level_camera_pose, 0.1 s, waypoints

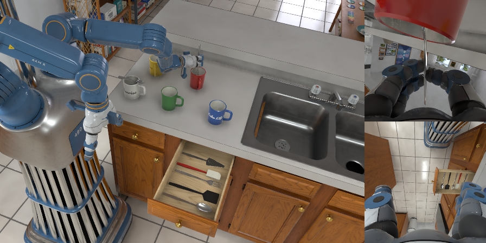R -176 689 609, 0 100 0, 34 0 94, 115, tips 0 -72 116, 15 70 117, -15 70 117. L 151 943 1381, 76 24 60, -65 31 69, 0, tips 0 11 107, 15 -9 111, -15 -10 111. Camera 1975, 5 71 70, 100 -7 0
R456672402500600500534500594115t500500500i500500500m500500500 L538736595576524560435531569000t500500500i500500500m500500500

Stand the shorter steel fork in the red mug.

L538743593576524560435532570000t500496497i500507495m500506495
